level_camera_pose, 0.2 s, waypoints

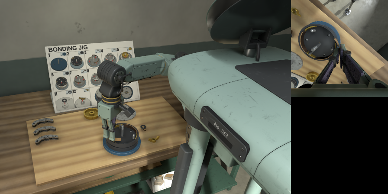R -76 623 746, 0 100 0, -46 0 -89, 2. Base. Camera 726, 4 52 85, 100 -8 0
R481656437500600500454500411002 B500500500

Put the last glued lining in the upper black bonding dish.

R484656435500600500470500405000
